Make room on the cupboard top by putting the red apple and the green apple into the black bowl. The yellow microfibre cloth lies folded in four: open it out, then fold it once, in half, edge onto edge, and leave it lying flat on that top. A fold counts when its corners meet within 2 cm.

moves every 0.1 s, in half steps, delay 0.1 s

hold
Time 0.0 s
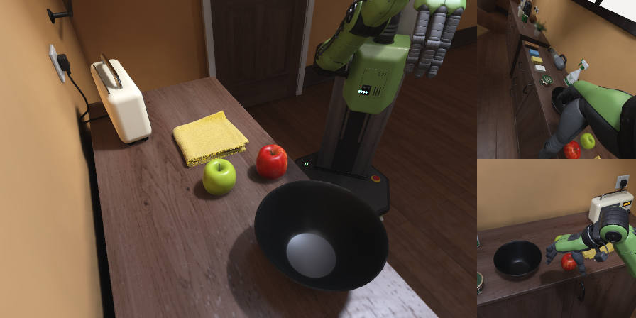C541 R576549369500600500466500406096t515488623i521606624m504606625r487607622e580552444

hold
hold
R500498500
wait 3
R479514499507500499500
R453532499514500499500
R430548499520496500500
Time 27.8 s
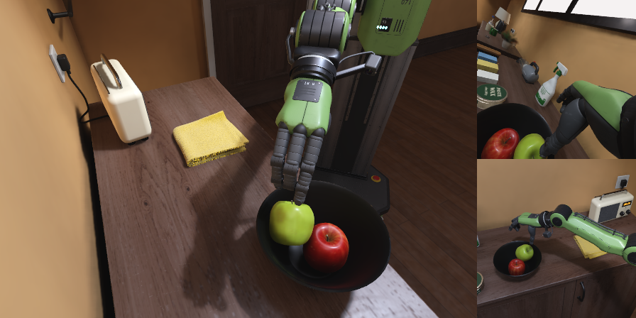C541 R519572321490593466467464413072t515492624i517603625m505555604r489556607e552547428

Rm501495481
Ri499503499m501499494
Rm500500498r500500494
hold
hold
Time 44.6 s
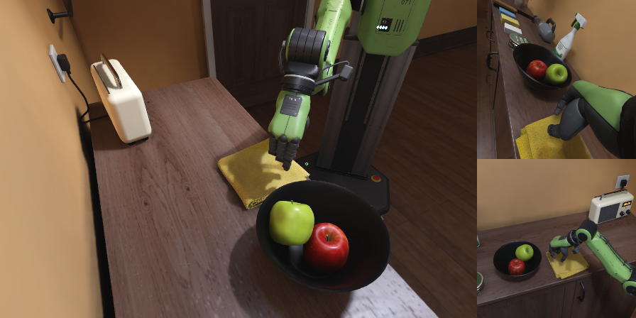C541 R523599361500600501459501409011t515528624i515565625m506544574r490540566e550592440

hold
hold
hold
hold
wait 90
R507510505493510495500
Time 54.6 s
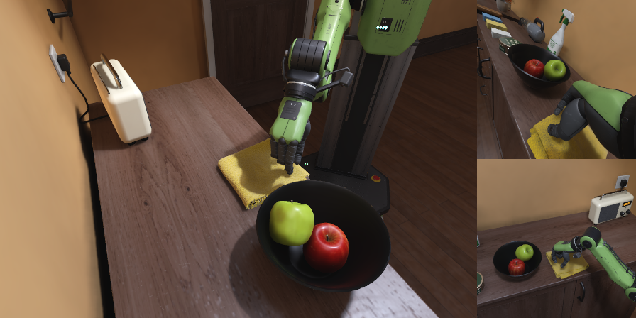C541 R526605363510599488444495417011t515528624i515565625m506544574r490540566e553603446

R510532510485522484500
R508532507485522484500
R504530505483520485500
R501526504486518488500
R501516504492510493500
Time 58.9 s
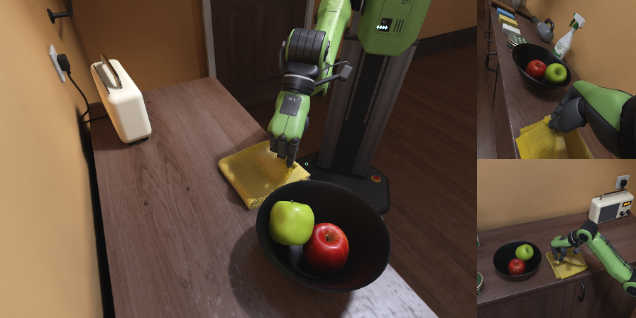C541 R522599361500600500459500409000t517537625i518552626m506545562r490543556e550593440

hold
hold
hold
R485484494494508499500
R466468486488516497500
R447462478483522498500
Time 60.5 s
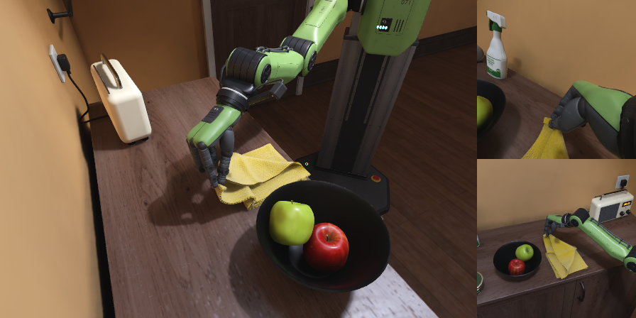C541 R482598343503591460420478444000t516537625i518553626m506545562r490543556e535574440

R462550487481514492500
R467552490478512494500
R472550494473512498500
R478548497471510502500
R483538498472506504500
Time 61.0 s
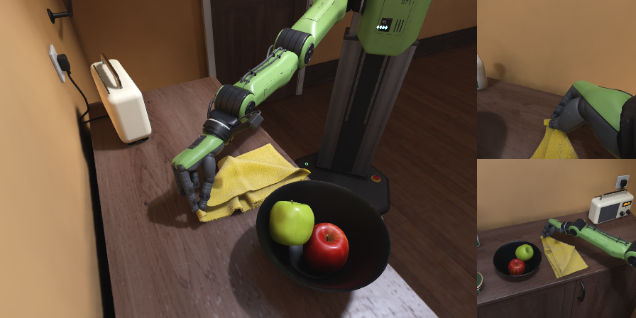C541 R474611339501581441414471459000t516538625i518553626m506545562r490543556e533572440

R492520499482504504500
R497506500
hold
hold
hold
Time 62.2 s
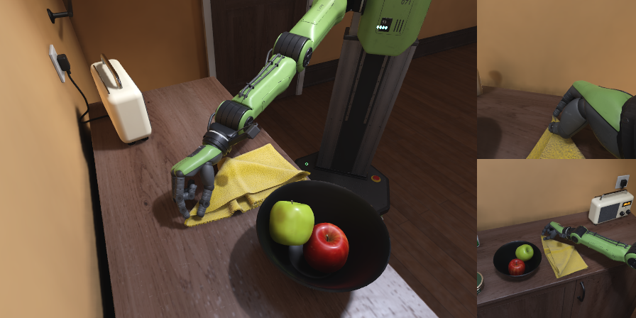C541 R472613339499576435413467463011t515529624i515565625m507544573r490542564e533574441

Rt500499500
hold
Ri500499500
hold
R500498500
R500494500502500499500
R500476500507500499500
R502456499511498501500
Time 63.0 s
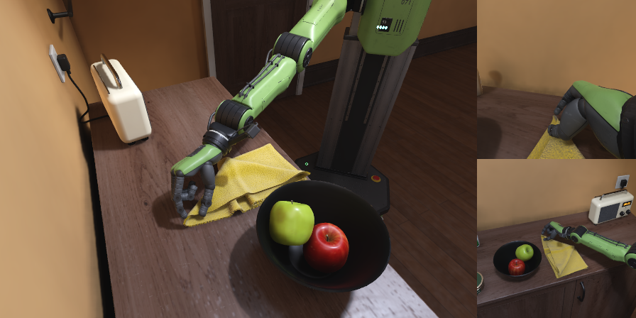C541 R473612339499577436413468462012t515528624i515566625m507543574r490540566e533573441

R509444505514496502500
R517440512517496502500
R529448521520494500500
R538454529522494498500
R551466536522492498500
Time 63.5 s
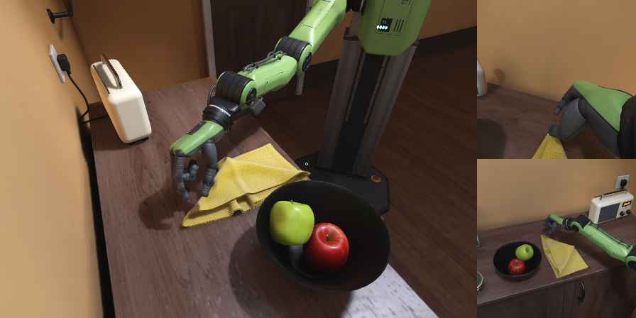C541 R477599343501585448415473455012t515528624i515566625m507543574r490540566e534579442

R562470543523490500500
R573482547524488499500
R582494550523488497500
R588508548525486496500
R591518545525484496500
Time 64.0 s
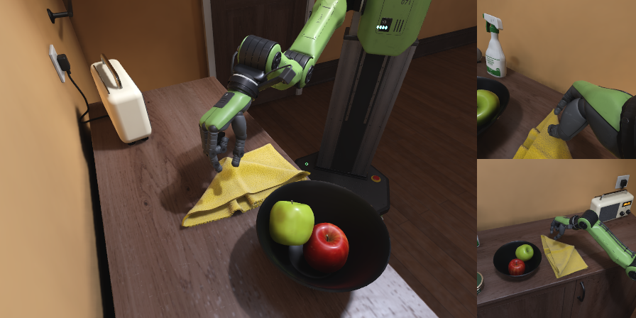C541 R495594356506594466420484443012t515528624i515566625m507543574r490540566e539591445

R590522544523482494500
R589524542522482493500
R576518535518484494500
R558514526513488494500
R533508512
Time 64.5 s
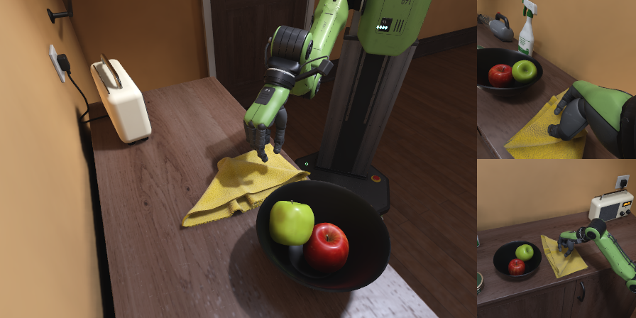C541 R516599368513598485429499430012t515528624i515566625m507543574r490540566e546599446

R512504503
hold
hold
hold
hold
R519510495498500497500
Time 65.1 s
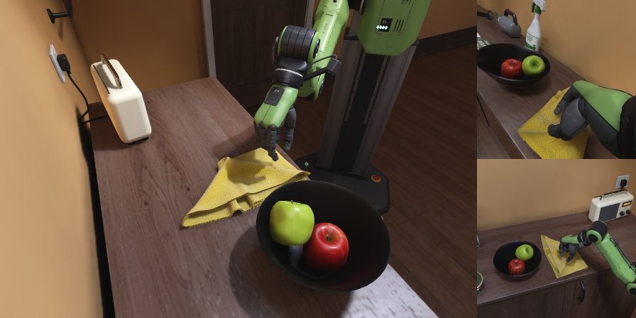C541 R519600369515598487430501429012t515528624i515566625m507543574r490540566e547599446

R538520490492502493500
R551530488487504490500
R553536486484504490500
R541540491487504490500
R525540496491506492500
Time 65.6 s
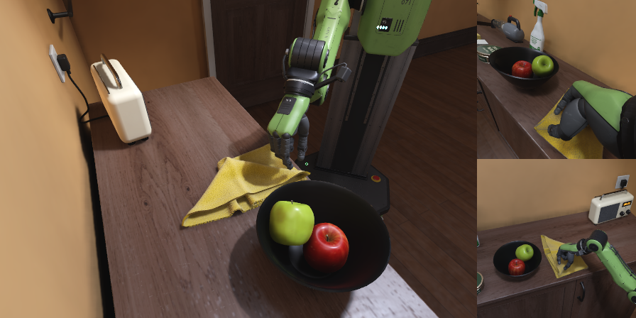C541 R530606366522595478428500430012t515528624i515566625m507543574r490540566e555608449

R512538499495506494500
R506534498496506495500
R502518499
hold
R500502500
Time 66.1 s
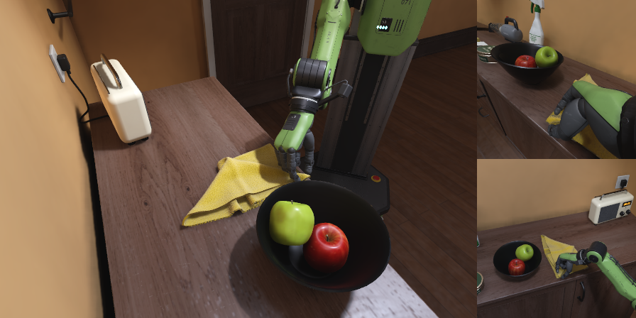C541 R532614365525593473425500433012t515528624i515566625m507543574r490540566e557612453

R500502500500500500500i500499500
hold
Rt500503500i500496500
Rt500504500i500495500
R499502498t500504500
R498502497t500504500i501495500
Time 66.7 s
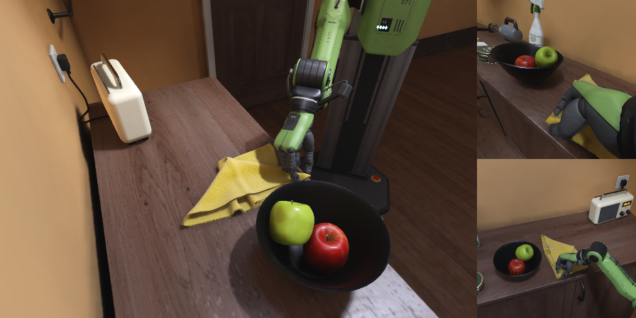C541 R532614365525593473425500433007t515530624i515563626m507543574r490540566e557612453

R498500497t500504500i501495500
R498500497500500500500i501495500
R498500497t500504500i500494500
R498500497t500504500i500494500
R498500497t500504500i501493499
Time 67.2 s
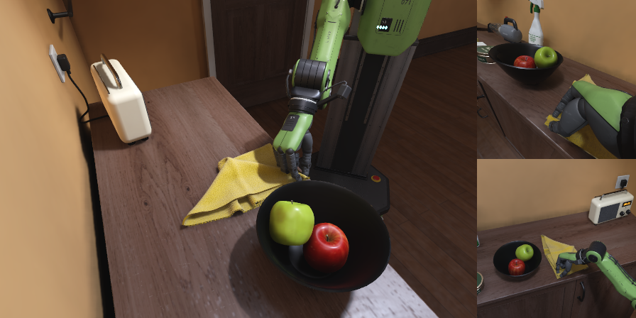C541 R531614364524593473425500434000t515535624i516557626m507543574r490540566e556611452

Rt500505500i501492499
Rt499506499i501492498
Rt500504499i501497499
Rt500509497i502490497m500500499r500500499
Rt501516495i503483494m500500497r500500497
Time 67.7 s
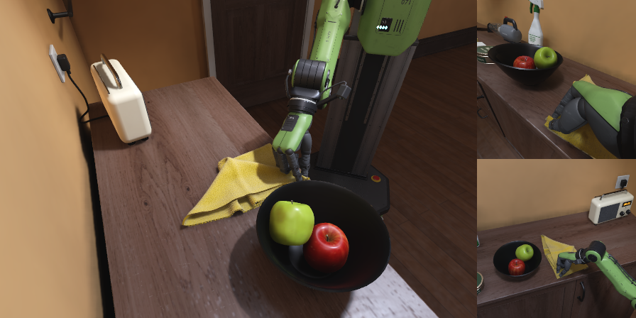C541 R531614364524593473425500434000t516537625i516555626m507543574r490540566e556611452

Rt501520492i503478491
R500498500501498502500m500500497r500500497
R497480500506490508500m500500497r500500497
R493458501511482514500m500500497r500500497
R487446500513476520500t499520493m500500497r500500497
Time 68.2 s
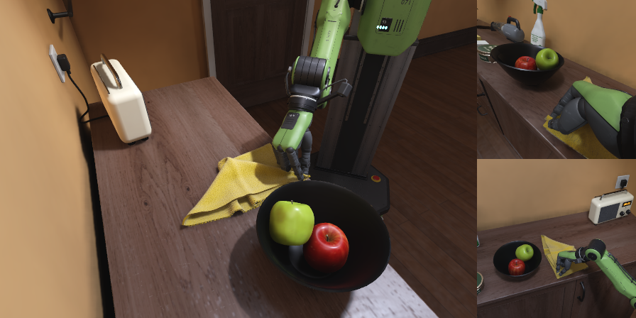C541 R530610364521595478430499429000t518537625i520553626m507543569r490540561e555608450

R484444502514474522500m500500497r500501497
R479446506517474522500m500500497
R473446508517474522500m500500497r500501497
R471450508516474520500
R473456508515478519500m500501498r500501498
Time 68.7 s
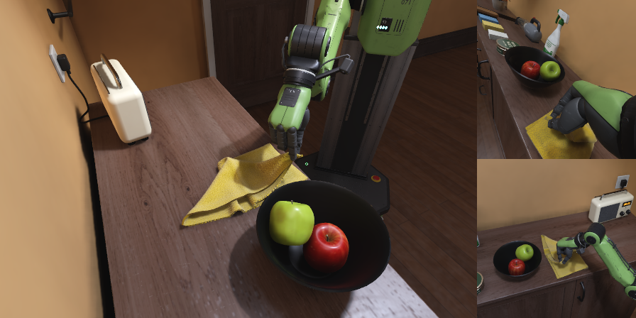C541 R523596367505600496449499414000t518537625i520553626m507543565r490541557e550596442

R484474505509486511500
R494490502m500501499r500502499
Rm500501499
R500500500500500500500
hold
R497498500
R484482505501502502500
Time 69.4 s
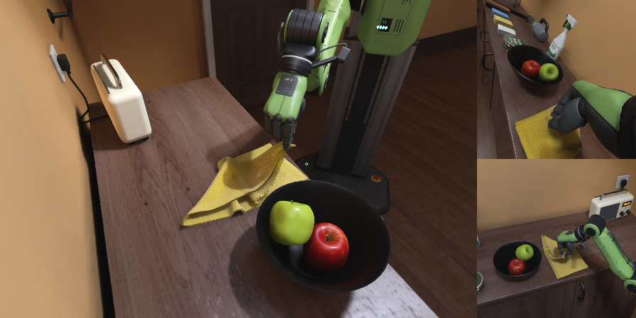C541 R521592367500600500455500411000t518537625i520553626m507545563r490544556e548592441

R467466513502506503500
R448460518502510503500
R435462523504512505500
R424466526504514505500
R421472526505514503500
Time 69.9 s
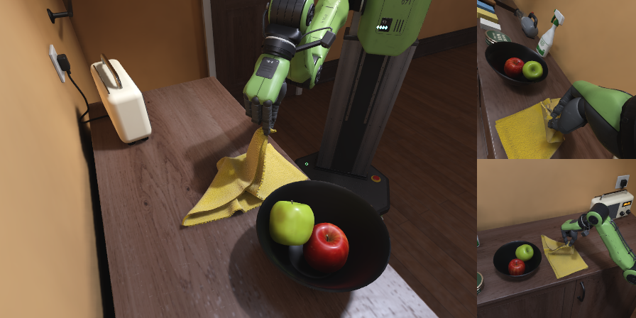C541 R506583372497600503447501415000t518537625i520553626m507545563r490544556e539585441

R420476527505514503500
R421478529504514505500
R419484530504512505500
R418494529504512505500
R418506529504514505500
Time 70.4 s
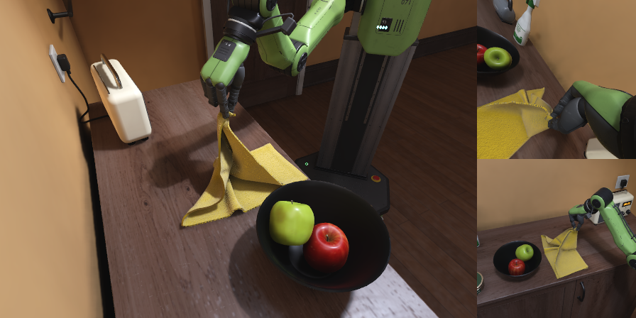C541 R485578380494600507437502422000t518537625i520553626m507545563r490544556e529576445

R419518530504514502500
R419524530504512502500
R423528528504512502500
R424534526502510503500
R427538524502510503500
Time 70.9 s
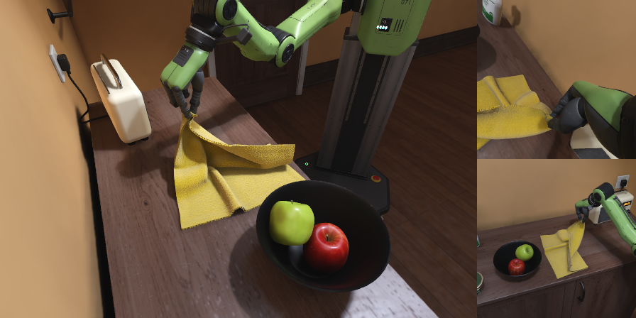C541 R464585387494599512429504430000t518537625i520553626m507545563r490544556e521572451

R436540522501510502500
R448542518500510500500
R457544516500508500500
R463548514501506502500
R467550513501506502500
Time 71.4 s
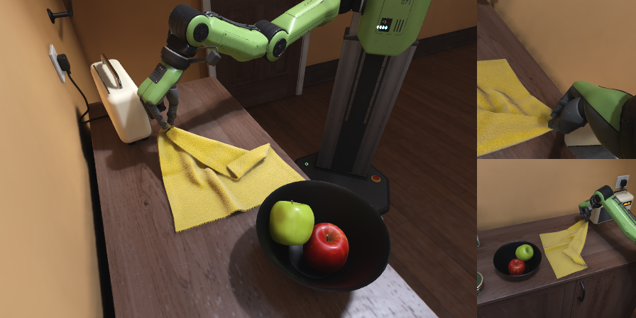C541 R450597392495599513424505436000t517537625i520553626m507545563r490544556e517570454

R470552511498506501500
R470552511498506501500
R470550511498506501500
R473544508497504502500
R478536507497504502500
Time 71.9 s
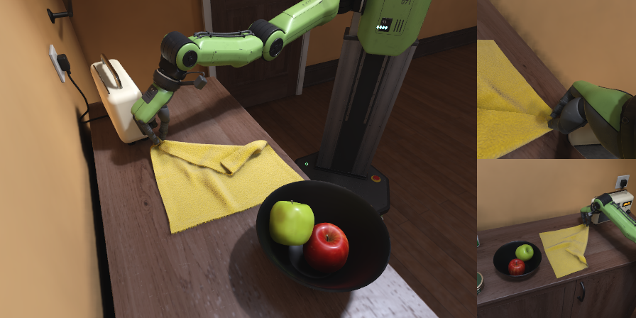C541 R442610395495599512420503439000t517537625i520553626m507545563r490544556e515570456

R488522504
hold
hold
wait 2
Rt499513495i499487494m500499503r500499502
Rt498501498i497501498m500498507r500499505
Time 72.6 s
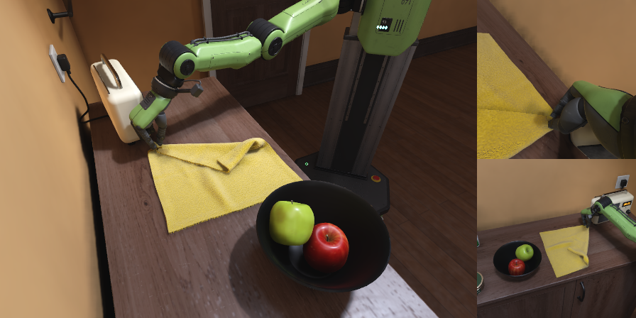C541 R441613395495599511420502440000t517537625i520553626m507545563r490544556e515570456

Rt498492499i497511499m500499507r500496508
Rt499490500i497512499m500500506r500498508
Rt500490500i498512499
Rt500496500i499505500m500500502r500500503
Ri500501500m500500502
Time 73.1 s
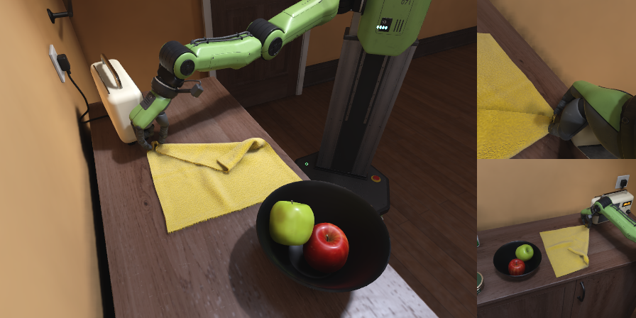C541 R441613395495599511420502440013t515527624i515567625m507544571r490540565e515570456

Rt500504500i500501500m500500503
Rt501510499i501494499m500500501r500500499
R500498500t502516496i502488497m500500497r500500497
Rt500499500i500501500m499500500r500501500
R500492500500500503500t499492502i499504502r500500501
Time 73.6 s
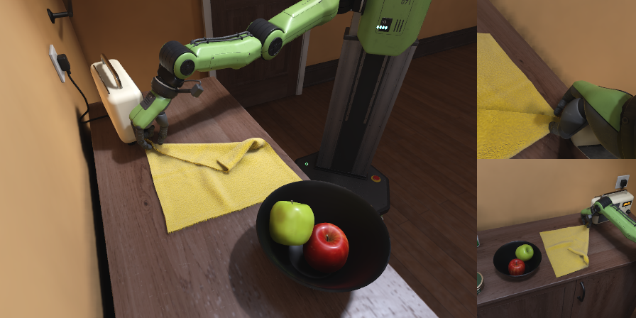C541 R441613395495599511420502440000t516538622i517560623m507544572r490540564e515570456

R503472500
R509452498499498506500i499501501m500500501
R531432494501496504500t500498500
R557428491504492502500
R582438484506490501500
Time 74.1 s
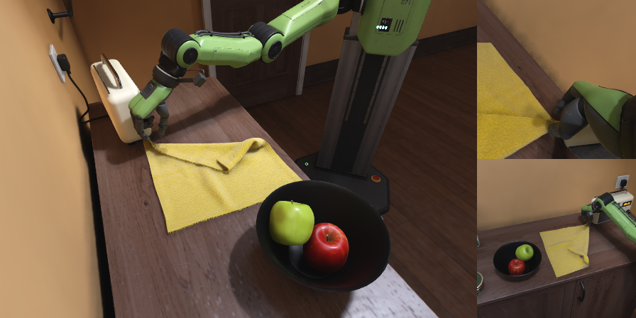C541 R445602395491599511421500439011t515528625i515566626m506543574r490540566e516574457

R597458485504488499500
R607476484503488498500
R609488486502488496500
R610496485500488497500
R611502486498486497500
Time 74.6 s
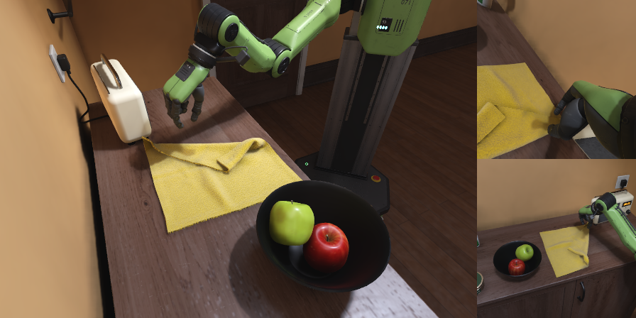C541 R471593391490599512428501430012t515528624i515566626m506543574r490540566e524587455

R611504486496484495500
R607504487496484495500
R593502488493486495500
R574502490495490497500
R542502495498494497500
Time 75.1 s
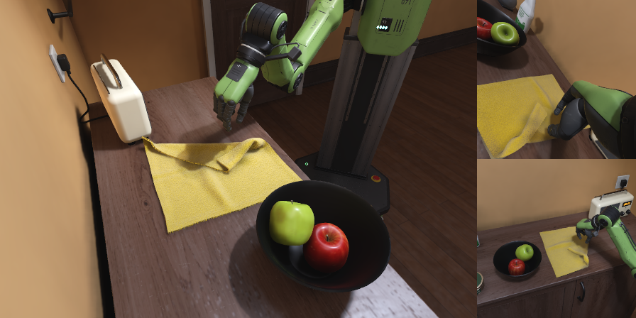C541 R497594388491599506438499422012t515528624i515566626m506543574r490540566e534597453

R516502498
hold
R500500497
R499502496
R489514489
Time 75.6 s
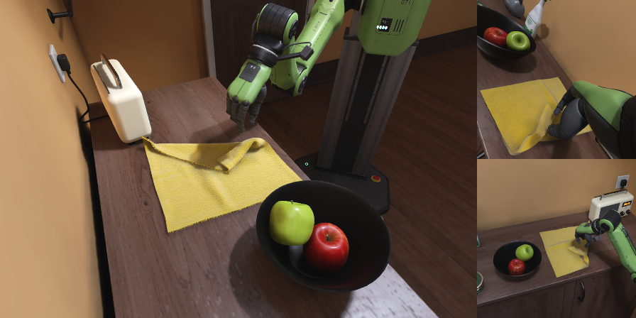C541 R501594388492600506439500421012t515528624i515566626m506543574r490540566e535598453

R477528477501498502500
R464544467502496503500
R458554459502496503500
R460552462501496504500
R469546471
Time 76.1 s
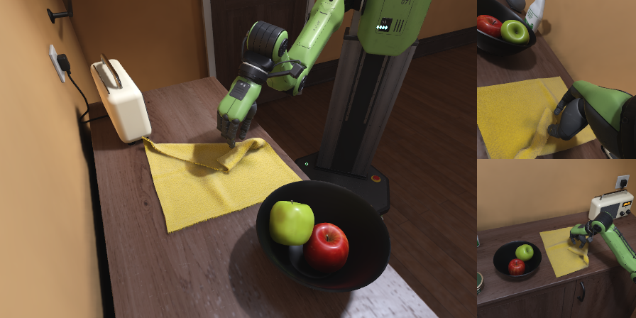C541 R493604380491599508441501419012t515528624i515566626m506543574r490540566e535597452

R478538482500498503500
R486536488501498502500
R494532492503496500500
R499528496504498499500
R500516500
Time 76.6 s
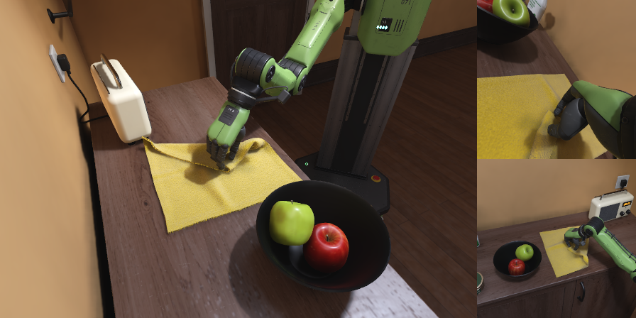C541 R489614376489599509443501418012t515527624i515566626m506543574r490540566e535597452

R500506500500500500500
hold
hold
Rt500506500i500494500
hold
Ri501493500
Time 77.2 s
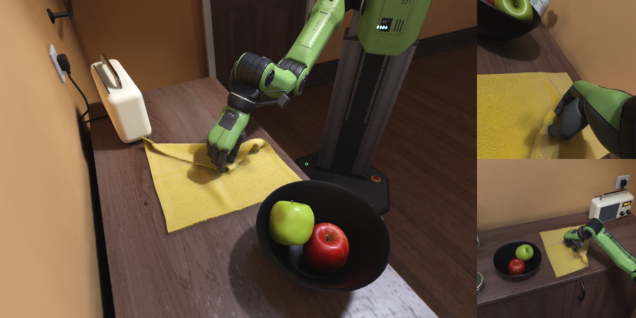C541 R489615376490599509443502418009t514529625i515563626m506543574r490540566e535597452

Rt501506500i501493500
Rt501506500i501493500
Rt501507499i501492499
Rt501508499i501492498
Rt501508499i501492498
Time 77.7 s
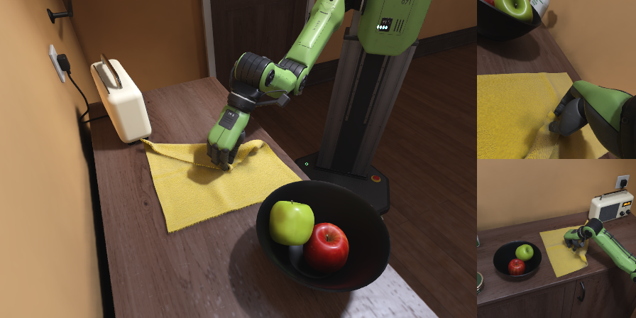C541 R489615376490599509443502418000t514534625i516555626m506543574r490540566e535597452

Rt501502499
hold
Rt501510497i501493497
Rt502517495i502487495m500500497r500500497
Rt503523493i503482493
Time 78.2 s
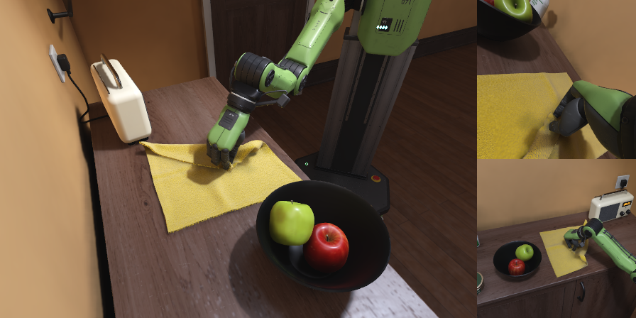C541 R488615376490599509443502418000t514535625i517552626m506543574r490540566e535597452

Rm500500497r500500497
Ri503482492m500500497r500500497
Rt502523492i502482492m500500497
Rm500500497r500500497
Rm500500497r500500497
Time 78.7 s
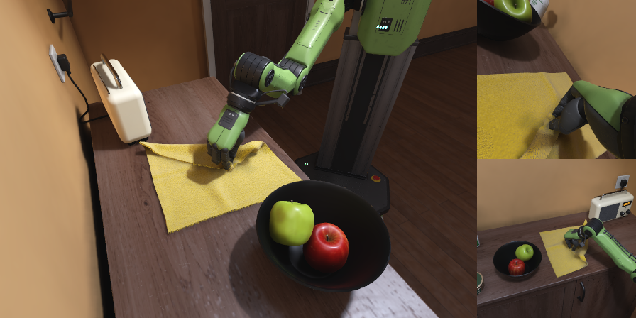C541 R489615376489599509443502418000t515536625i517552626m506544569r490540561e535597452

Rm500500497
R498496501499504498500m500500497r500501497
R499480506493512495500m500500497
R499466511489520493500m500501498
R501458517488524491500r500501499
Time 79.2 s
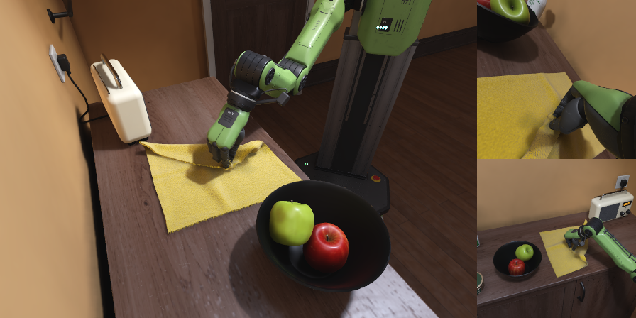C541 R489612377492599507439501421000t514537625i516552626m506544564r490541557e534597452

R503458520490524490500m500501499r500502499
R502460522493524491500
R501470517495518494500
R500486510498508497500
hold
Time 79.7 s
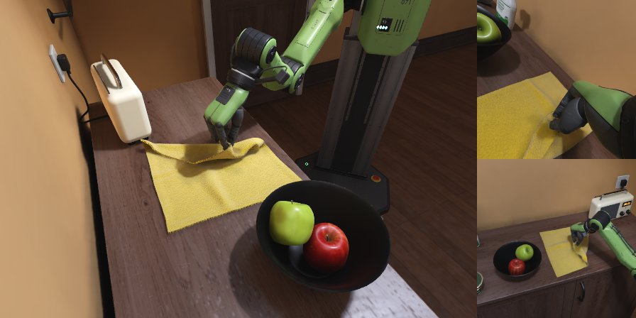C541 R489603381500600500425500434000t514537625i516552626m506545563r490543556e532596453

hold
hold
R502484516498502501500
R506468536497506505500
R510462558496508508500
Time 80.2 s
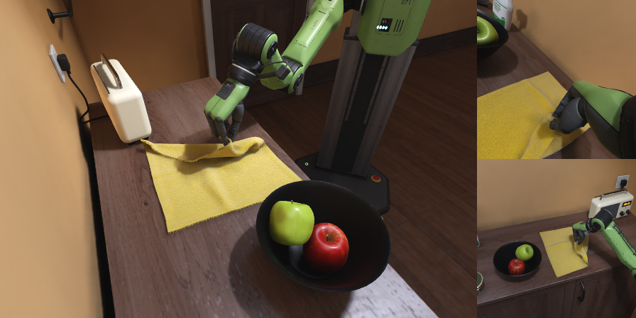C541 R490600385498600499424498436000t514537625i516552626m506545563r490543556e531597455

R512468574498510507500
R514480583501512507500
R514496583503512508500
R514516583503510508500
R512530577505510509500
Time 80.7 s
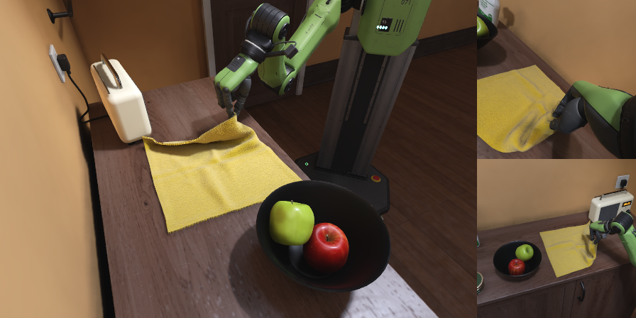C541 R493596405491600499418492443000t514537625i516552626m506545563r490543556e527605468

R509538564505508506500
R508544549505508503500
R507548538504508499500
R505550532504508499500
R503546526503506498500
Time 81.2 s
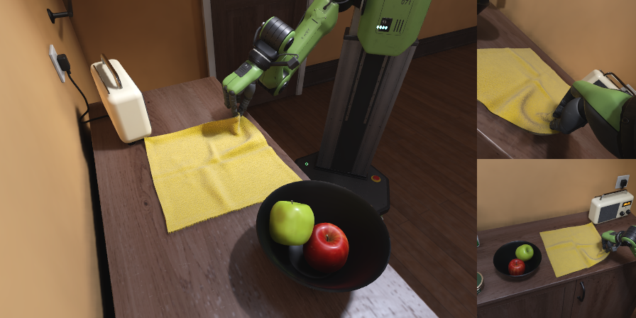C541 R495608419488599503414491449000t514537625i516552626m506545563r490543556e527613483

R503540520503506498500
R501522512
R501508504
hold
hold
